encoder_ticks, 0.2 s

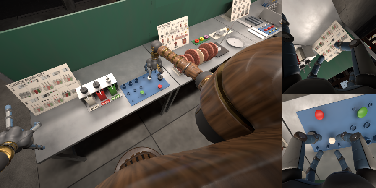R joints 64 51 -82 79 50 -89 -23, 684 -477 928, 0 0 -100, 81 58 0, 70, tips 0 -45 179, 45 0 179, 0 44 179, -45 0 179. L joints 100 77 -125 133 9 -46 -23, 570 439 1082, 75 2 -66, -3 100 0, 57, tips 0 39 179, 146 0 158, 0 -38 179, -145 0 158. Torso joints 543. Base. Camera 95 -32 1772, 45 -25 -86, -48 -88 0
2774,2626,1118,2947,2621,1031,1783,70,0,-45,179,45,0,179,0,44,179,-45,0,179,3189,2920,626,3564,2156,1526,1791,57,0,39,179,146,0,158,0,-38,179,-145,0,158,543,0,0,2048

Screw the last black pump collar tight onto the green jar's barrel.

2794,2633,1110,2897,2629,1068,1666,69,0,-44,179,44,0,179,0,44,179,-45,0,179,3188,2920,626,3563,2156,1525,1791,58,0,39,179,146,0,158,0,-39,179,-146,0,158,543,0,0,2048
